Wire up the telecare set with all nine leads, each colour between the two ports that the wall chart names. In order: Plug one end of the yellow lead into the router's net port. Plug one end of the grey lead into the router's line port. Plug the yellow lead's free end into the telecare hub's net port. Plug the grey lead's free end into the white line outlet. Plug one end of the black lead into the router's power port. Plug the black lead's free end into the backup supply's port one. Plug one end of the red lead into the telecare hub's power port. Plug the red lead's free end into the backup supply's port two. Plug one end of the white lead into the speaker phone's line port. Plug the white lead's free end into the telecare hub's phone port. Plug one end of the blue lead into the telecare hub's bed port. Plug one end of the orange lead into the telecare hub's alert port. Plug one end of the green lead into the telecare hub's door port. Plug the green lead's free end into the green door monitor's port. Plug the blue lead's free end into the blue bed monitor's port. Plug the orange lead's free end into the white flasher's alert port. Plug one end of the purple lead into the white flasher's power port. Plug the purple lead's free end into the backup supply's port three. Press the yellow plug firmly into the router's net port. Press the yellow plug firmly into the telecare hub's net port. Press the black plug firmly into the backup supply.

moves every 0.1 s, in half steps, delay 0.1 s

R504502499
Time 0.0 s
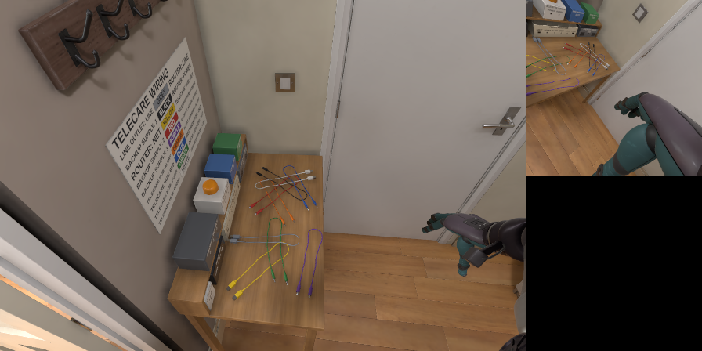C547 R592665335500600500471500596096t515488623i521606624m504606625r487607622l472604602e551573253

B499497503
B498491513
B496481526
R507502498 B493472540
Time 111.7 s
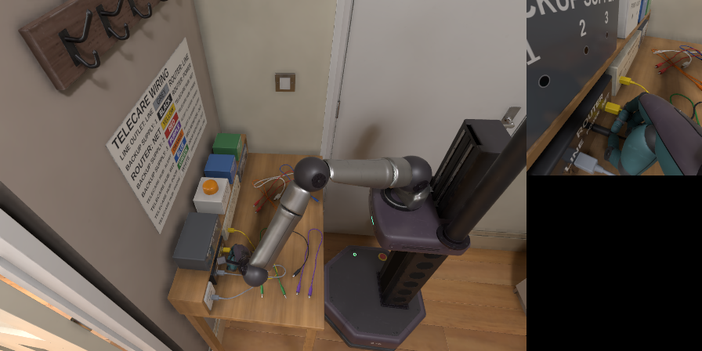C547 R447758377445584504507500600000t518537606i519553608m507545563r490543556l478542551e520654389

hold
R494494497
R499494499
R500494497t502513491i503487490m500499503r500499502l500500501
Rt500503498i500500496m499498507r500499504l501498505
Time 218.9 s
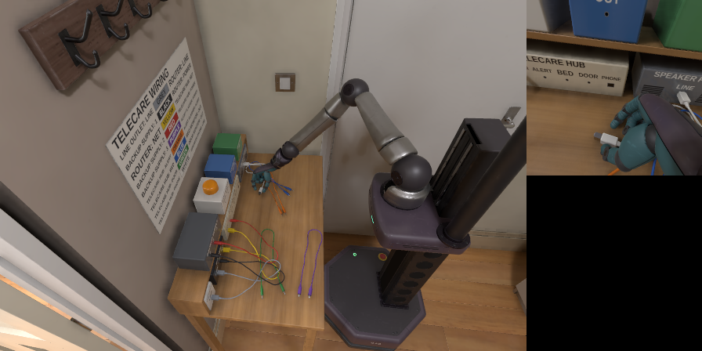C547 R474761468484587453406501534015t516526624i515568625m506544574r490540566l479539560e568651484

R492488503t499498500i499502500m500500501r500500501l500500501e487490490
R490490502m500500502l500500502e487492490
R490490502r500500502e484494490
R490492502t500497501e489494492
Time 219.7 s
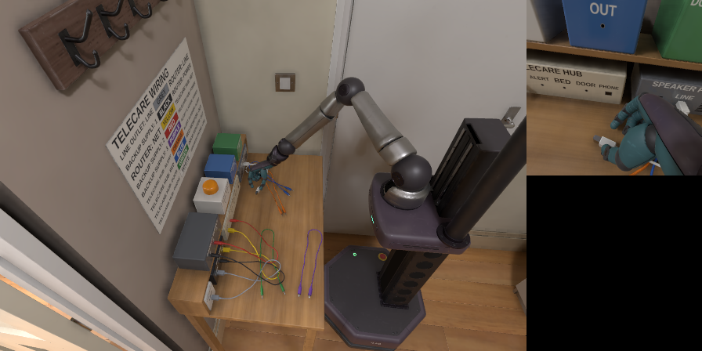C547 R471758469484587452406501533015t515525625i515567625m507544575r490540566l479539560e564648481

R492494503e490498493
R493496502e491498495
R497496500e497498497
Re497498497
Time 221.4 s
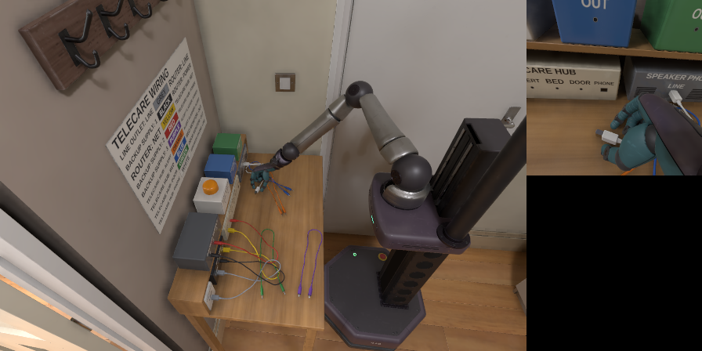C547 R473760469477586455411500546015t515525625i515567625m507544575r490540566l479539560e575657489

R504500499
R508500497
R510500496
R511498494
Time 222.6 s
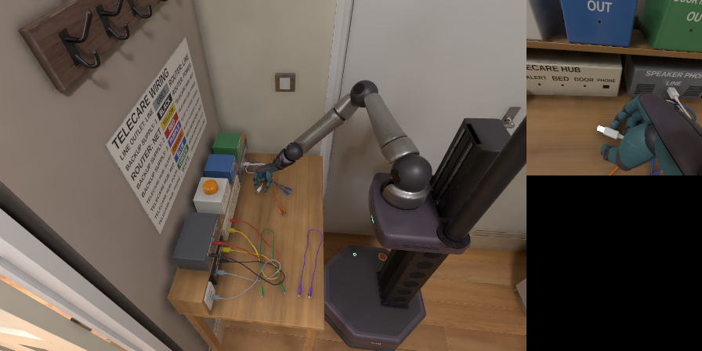C547 R476758467477586455411500546015t515525625i515567625m507544575r490540566l479539560e580657490

R514494494
R513494493
R511494494
R508494494
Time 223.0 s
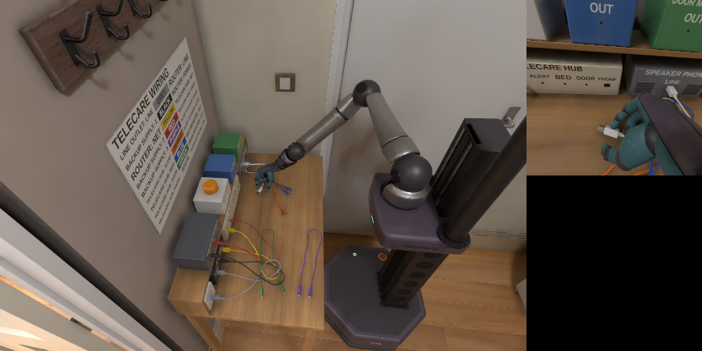C547 R478758466477586455411500546015t515525625i515567625m507544575r490540566l479539560e582657491

hold
R503496497
hold
hold
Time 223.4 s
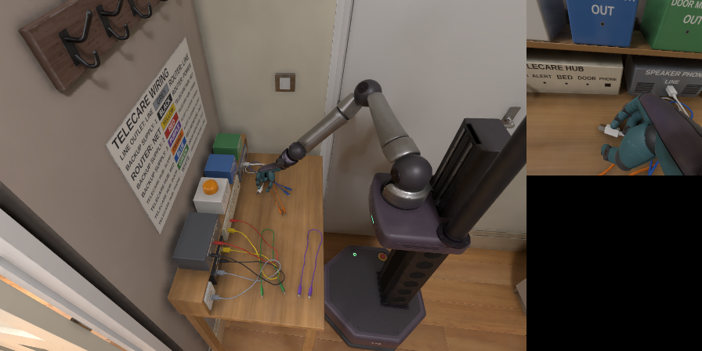C547 R479757466477586455411500546015t515525625i515567625m507544575r490540566l479539560e583657491

hold
R506500497
R508500494
R511502494
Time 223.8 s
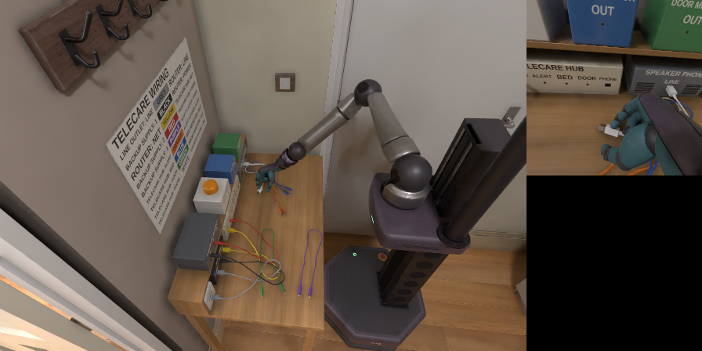C547 R479757466477586455411500546015t515525625i515567625m507544575r490540566l479539560e583657491

R511502494
R511502494
R510500493
R508500494
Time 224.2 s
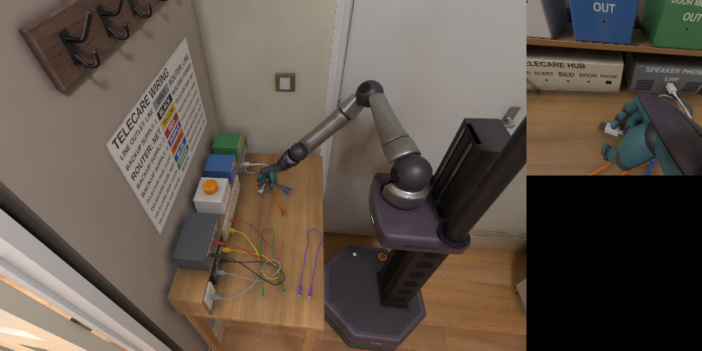C547 R481758465477586455411500546015t515525625i515567625m507544575r490540566l479539560e585658492

hold
hold
hold
R500496500499500499500
R499492499
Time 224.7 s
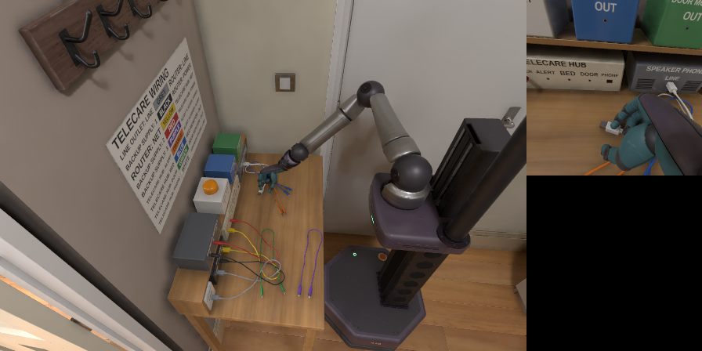C547 R481758465477586455411500546015t515525625i515567625m507544575r490540566l479539560e586659492

R497492500
hold
hold
hold
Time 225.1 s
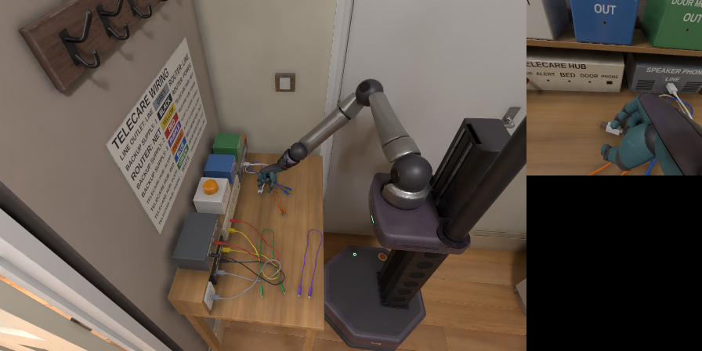C547 R481757465478586455411501545015t515525625i515567625m507544575r490540566l479539560e584657491

hold
R504500499503498500500
R507502498
R507504498501498501500
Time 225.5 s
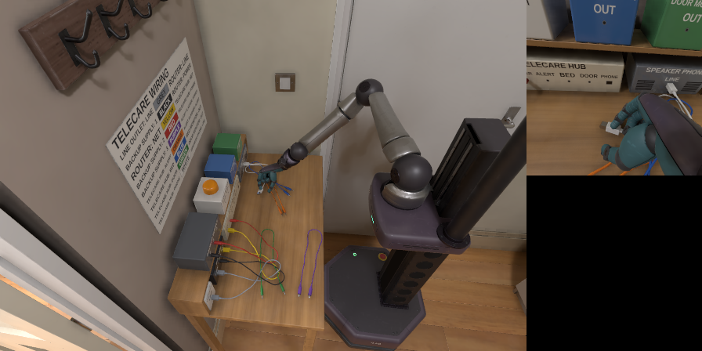C547 R481757465478586455411501545015t515525625i515567625m507544575r490540566l479539560e584657491

R506504500497498503500t500504500i500497501
R500504503493500504500t501506499i501497500m500500499l500500499
R496502507490500504500t500506500i500496500m499500500
R495502509490500504500t500504499i500496499
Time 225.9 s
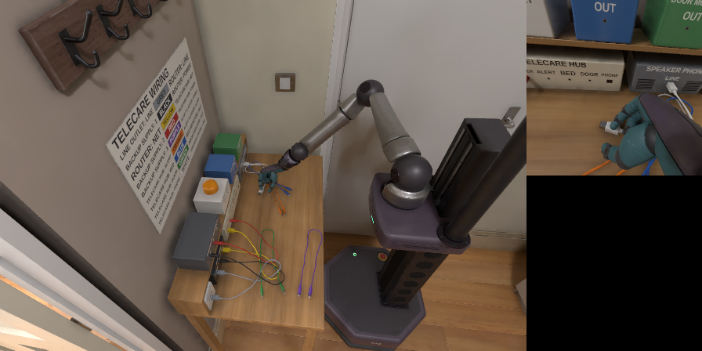C547 R482758465477586454410500544011t515529624i515566626m507544574r490540566l478539560e585658492

R492500509490500504500t500506498i500493498m500500498r500500498l501500499
R489500509490500504500t501511497i501489497m500500497r500500497l501500497
R487500507t501507498i501492498m500500497r500500497
R487498507t501507498i501493498m500500497r500500497l501500497
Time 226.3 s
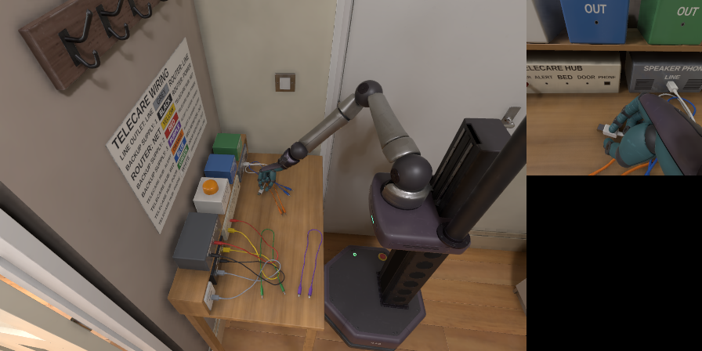C547 R480758466475582449410500544000t515536623i516557624m506544572r490540564l479539558e584658491

R490500504499500501500t499496503i499504503m500500503r500500503l500500503
R490502504t499496503i499504503
R493502502t499496502
Rt500505499i500497499m500500501r500501500l500500501
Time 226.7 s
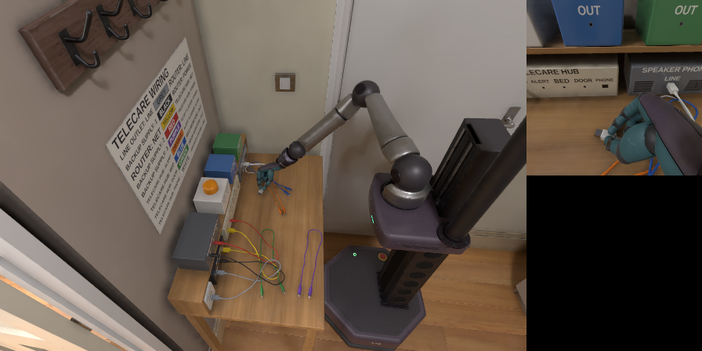C547 R478758468474581447410500544000t515537624i516555625m506543573r490540565l479539559e581658491

R499502499t500501500i500501501r499500500
hold
Ri499504502
Ri499505501
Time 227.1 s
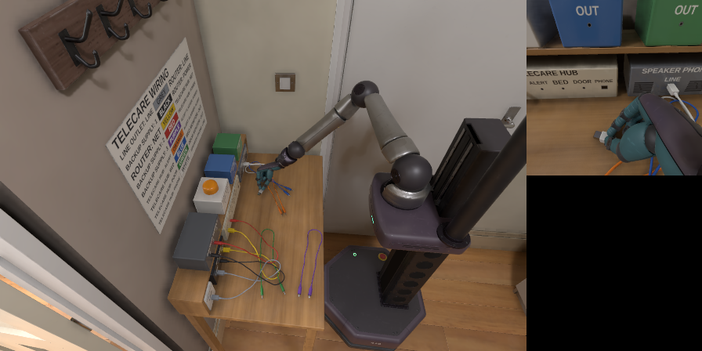C547 R477758468474581447410500545000t515538624i517553625m506544574r490540566l479539560e580658491

Ri499505501
Ri499505501
Ri499505501
hold
